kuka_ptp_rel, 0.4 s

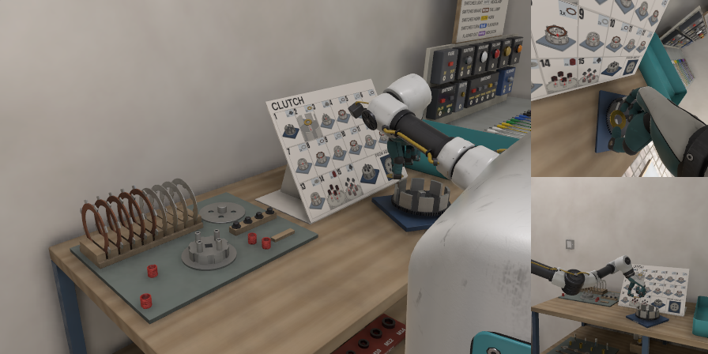R joints 31 62 66 30 -83 41, 404 -738 105, -11 7 -99, 41 -91 -11, 19, tips 17 23 107, 17 70 108, 6 44 65, -10 42 57, -22 41 52. Torso joints 296. Base. Camera 31 244 512, 56 -74 -37, -80 -60 -1

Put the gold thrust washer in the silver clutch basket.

PTP_REL {A1 -0.10, A2 0.22, A3 -10.67, A4 -5.34, A5 8.44, A6 10.02}
GRIP(4.5)
